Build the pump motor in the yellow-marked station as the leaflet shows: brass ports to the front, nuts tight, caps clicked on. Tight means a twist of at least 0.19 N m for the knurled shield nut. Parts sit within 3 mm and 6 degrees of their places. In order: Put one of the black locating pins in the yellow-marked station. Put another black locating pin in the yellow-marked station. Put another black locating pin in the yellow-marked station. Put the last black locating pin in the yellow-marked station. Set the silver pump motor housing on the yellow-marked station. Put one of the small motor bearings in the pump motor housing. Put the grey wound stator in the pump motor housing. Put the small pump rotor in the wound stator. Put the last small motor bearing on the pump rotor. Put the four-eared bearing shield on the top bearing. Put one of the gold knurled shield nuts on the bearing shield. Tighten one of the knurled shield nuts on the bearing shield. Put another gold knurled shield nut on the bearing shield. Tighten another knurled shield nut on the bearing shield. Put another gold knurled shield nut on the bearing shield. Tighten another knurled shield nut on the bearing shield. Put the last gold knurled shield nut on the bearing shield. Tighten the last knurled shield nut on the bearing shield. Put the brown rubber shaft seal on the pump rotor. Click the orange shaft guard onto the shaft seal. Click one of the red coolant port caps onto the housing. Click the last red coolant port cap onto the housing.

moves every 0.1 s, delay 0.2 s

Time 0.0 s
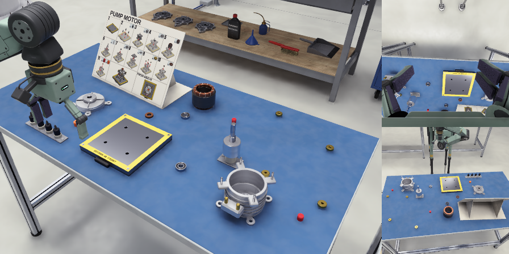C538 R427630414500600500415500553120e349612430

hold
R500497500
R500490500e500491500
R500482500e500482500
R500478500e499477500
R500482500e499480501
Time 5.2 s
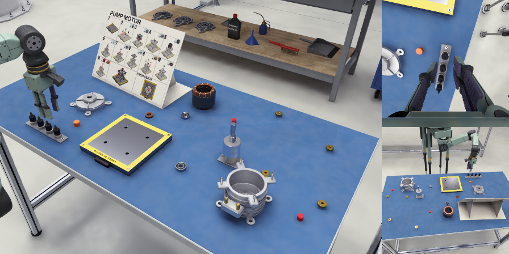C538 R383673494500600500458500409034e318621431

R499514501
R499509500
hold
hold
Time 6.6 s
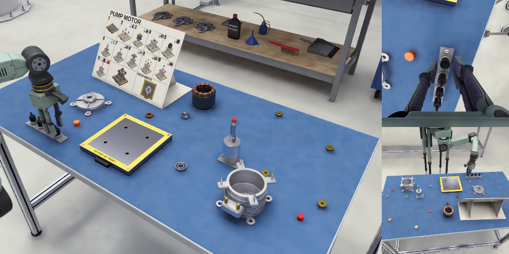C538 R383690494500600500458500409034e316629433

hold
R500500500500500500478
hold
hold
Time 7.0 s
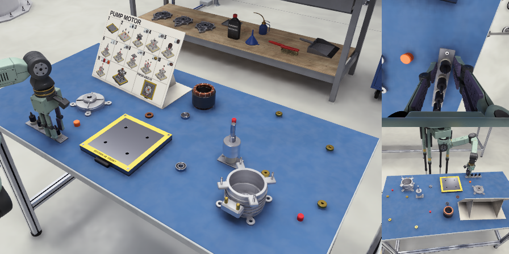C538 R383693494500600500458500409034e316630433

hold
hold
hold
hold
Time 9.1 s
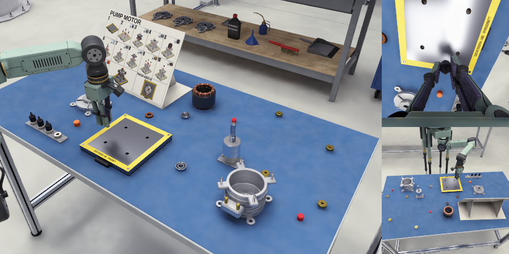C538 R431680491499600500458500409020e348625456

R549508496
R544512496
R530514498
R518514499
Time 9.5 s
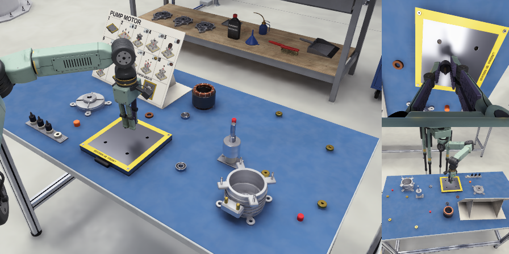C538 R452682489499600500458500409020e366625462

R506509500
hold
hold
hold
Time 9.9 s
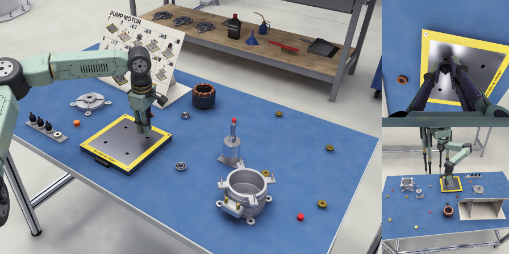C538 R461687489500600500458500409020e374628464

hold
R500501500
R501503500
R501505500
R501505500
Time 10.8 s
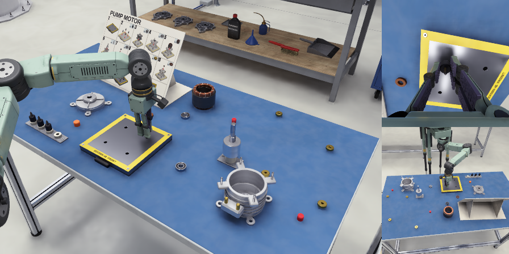C538 R461690489500600500458500409020e374629465

R500505500
R500505500
R500504500
hold
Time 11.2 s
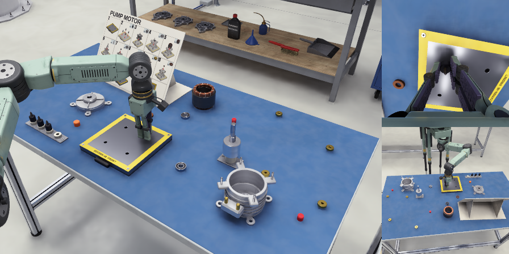C538 R461692489500600500458500409020e374630465

hold
R500501500
R500500500500500500515
R500500500500500500514
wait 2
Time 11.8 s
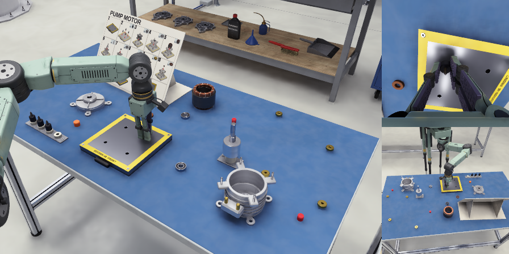C538 R461692489500600500458500409022e374630465

hold
hold
R500491500
R500481500
R499470500
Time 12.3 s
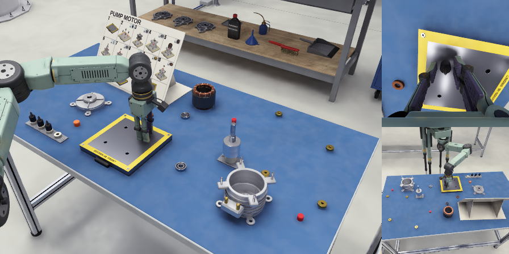C538 R461692489500600500458500409034e374630465

R495468501
R477470504500501500500
R458477506500502500500
R445484508500503500500
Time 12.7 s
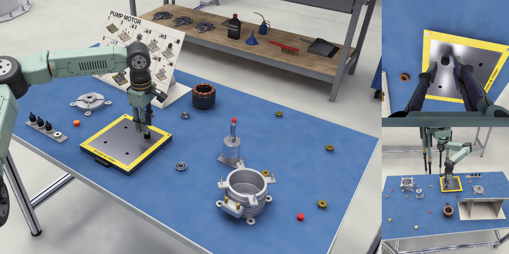C538 R461682489500600500458500409034e374626464

R442489508499503500500
R442494508499503501500
R442497508500504501500
R441499508500504500500
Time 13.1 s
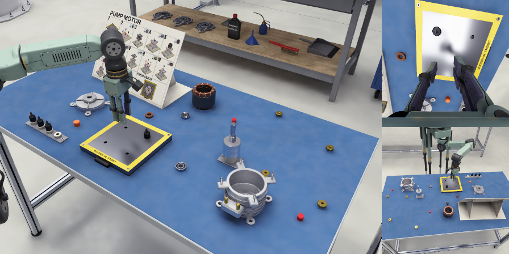C538 R441674492501600501455501411034e356623459

R441500508499503500500
R441501508499503501500
R442502508500503501500
R442503509500503501500
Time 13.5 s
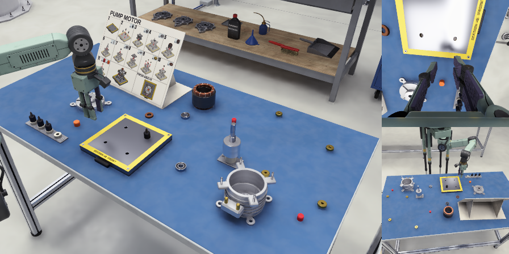C538 R416673495501600500451501413034e338625451

R442505508500503501500
R444507508500504501500
R448508507500503500500
R461509506500502500500
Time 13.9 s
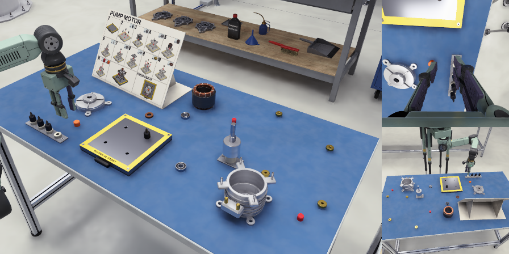C538 R392675498500600500447500415034e323628441

R474509504
R488506502500501501500
hold
hold
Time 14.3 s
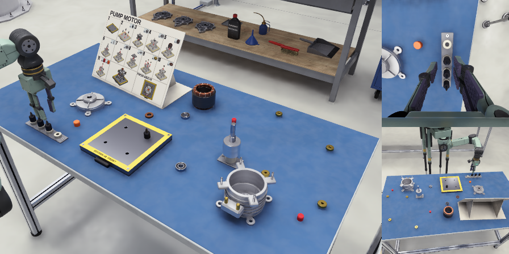C538 R375678500501600500444501417034e315633434

hold
hold
R499508501
R498517501
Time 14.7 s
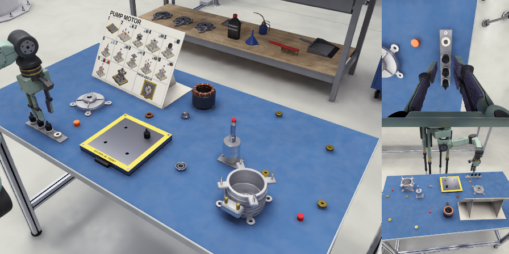C538 R374679500500600500443500418034e315633433

R498525501
R499527500
R499526500
R500521500
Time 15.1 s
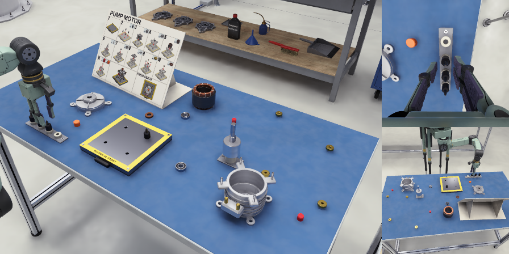C538 R374686501500600500443500418034e314636434

R500512500
hold
hold
R499500500500500500478
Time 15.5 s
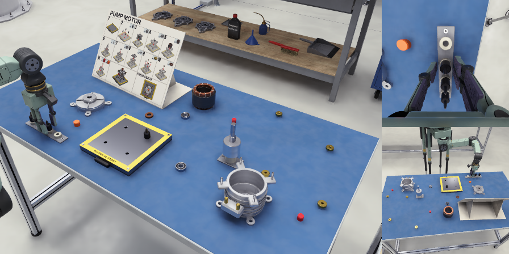C538 R374693501500600500443500418034e313640434

hold
R500500500
hold
hold
hold
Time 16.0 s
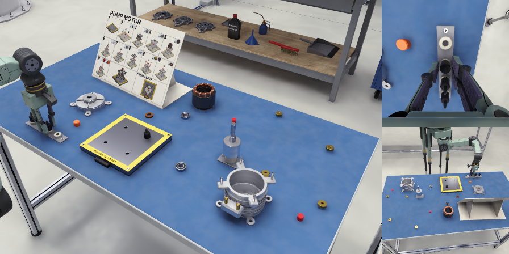C538 R373693501500600500443500418023e313640434

hold
hold
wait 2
R500492500
R500485500
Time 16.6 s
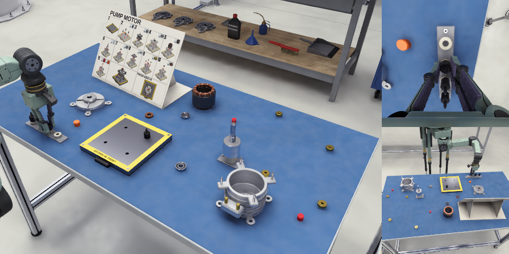C538 R373693501500600500443500418020e313640434

R501481499
R506482497
R523485490
R542486482
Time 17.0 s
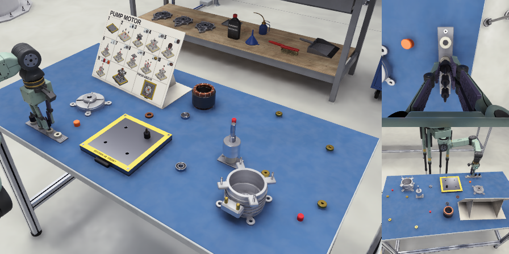C538 R374688500500600501443500418020e313637433

R551489478
R550491477e520485515
R549493478
R549494478
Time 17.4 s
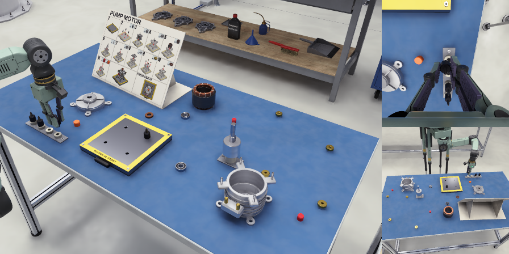C538 R388683494499600501443500418020e318633438

R551496478
R549497478
R550498477
R550500477
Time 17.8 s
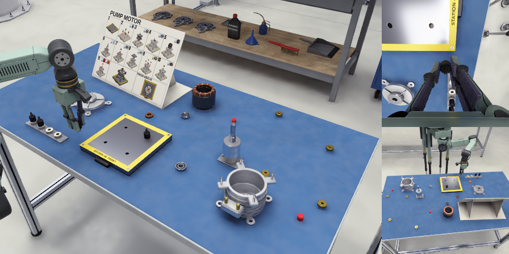C538 R408680485499600501443500418020e328628445

R549502478
R548504479
R547508479e538507521
R542512482e534517521
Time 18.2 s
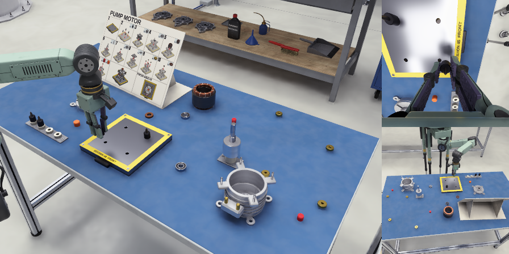C538 R429680476499600501443500418020e342624453

R530514487e525516515
R516513493
R506508497
R501503499
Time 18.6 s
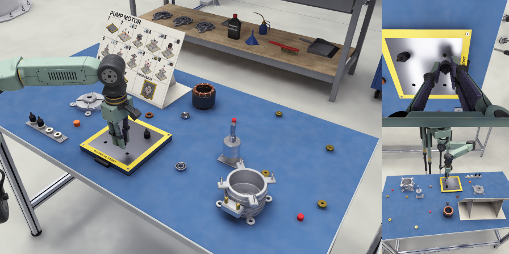C538 R446685469499600501443500418020e356628461

hold
hold
hold
R500501501
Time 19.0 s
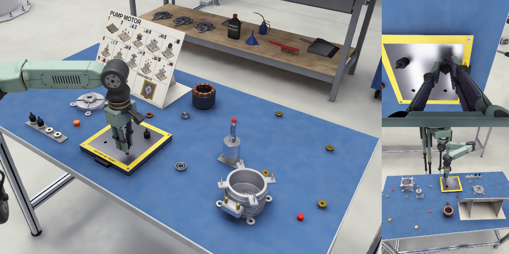C538 R447687468500600501443500418020e357629461

R499503501
R499505500
R500505500
R500505500
R500506500
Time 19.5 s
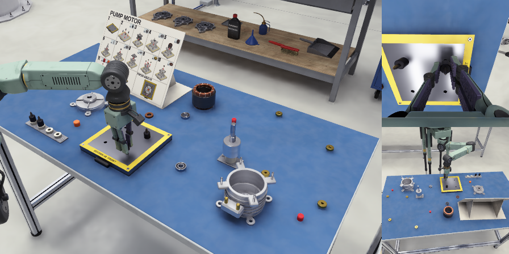C538 R447688468500600501443500418020e357630461

R500506500
R500505500
R500505500
R500506500
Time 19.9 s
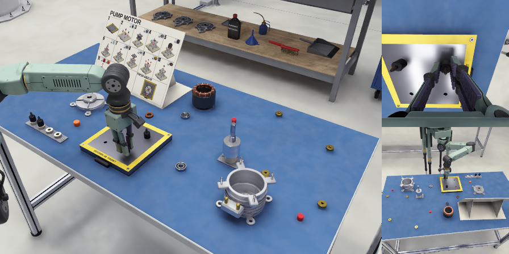C538 R447691468500600501443500418020e357631462

R500504500
hold
R500502500
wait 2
R500501500
R500500500499500500515
R500500500499500500514
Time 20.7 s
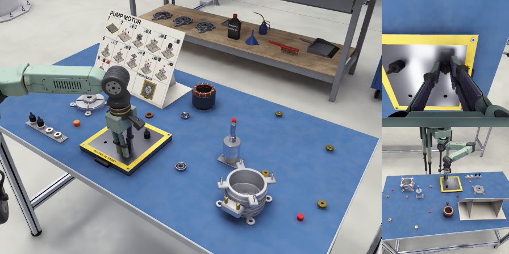C538 R447692468500600501443500418020e357632462

hold
hold
hold
hold
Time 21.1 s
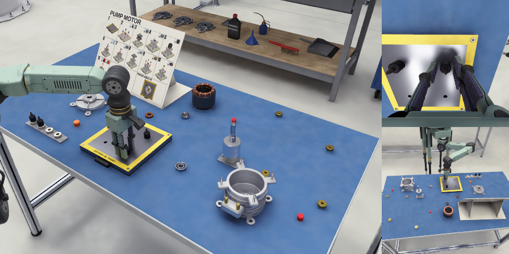C538 R447692468500600500443500418034e357632462

R500492500
R500483500
R500473501
R496470502
R483471508
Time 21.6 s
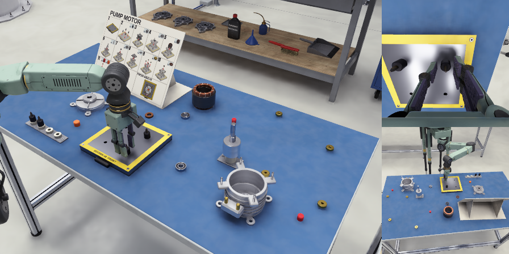C538 R447689468500600500443500418034e357630462

R469476515
R458483520500500500500
R453489522
R450493523
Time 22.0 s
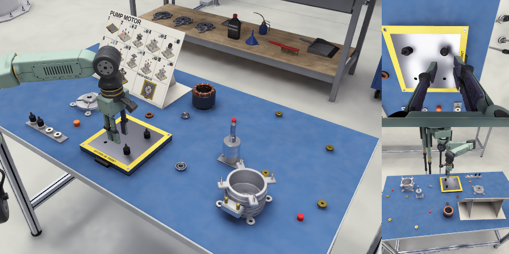C538 R441677472500600500443500418034e352626458

R450495524
R450497524
R451499523
R450500523
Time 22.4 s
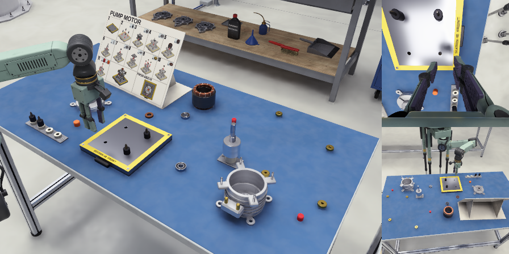C538 R421674481501600500443500418034e336628451

R451501523
R451502524
R450503523e480498480
R451504523e483490479
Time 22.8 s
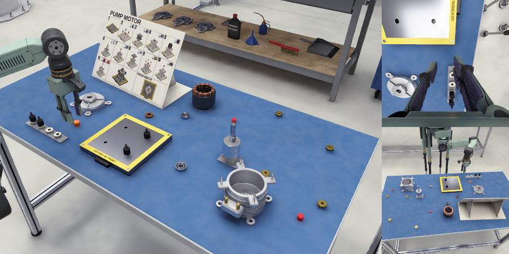C538 R400673490501600500443500418034e325632444

R452504523
R453506522
R457508520
R467508516
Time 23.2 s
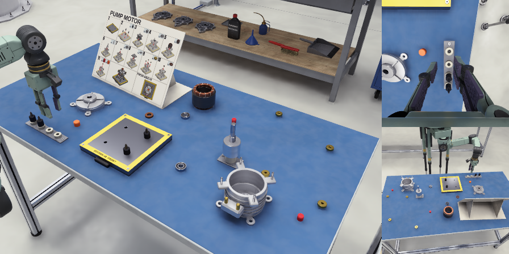C538 R380675500500600499443500418034e318631436

R479508510
R491505504
R497502502
hold
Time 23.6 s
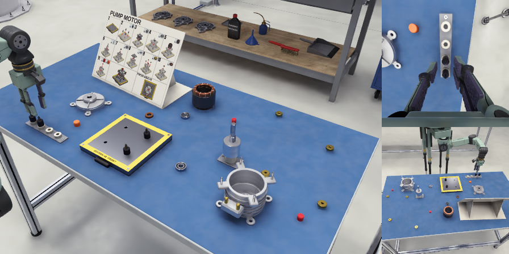C538 R366678506501600499443500418034e314634434

hold
hold
R500508500
R499517501
R498526501
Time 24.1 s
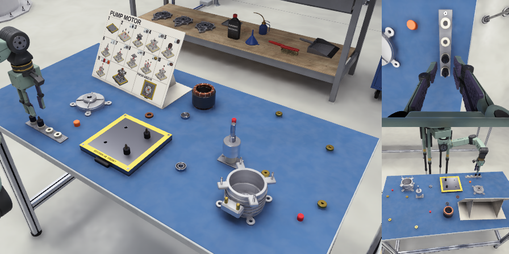C538 R365679506500600500443500418034e314634434

R499528500
R500526500
R500521500
R500512500
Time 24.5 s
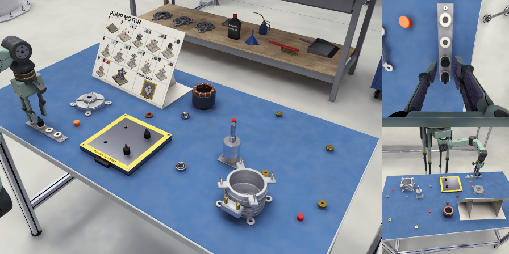C538 R364688507500600500443500418034e313639434

hold
hold
R499500500500500500478
hold
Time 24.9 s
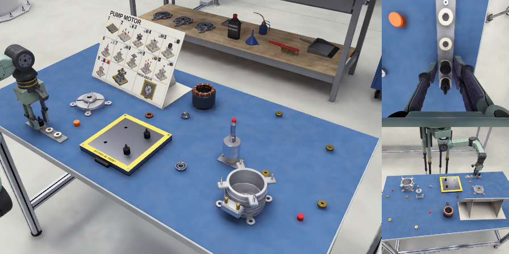C538 R365693507500600500443500418034e312642434

hold
hold
hold
hold
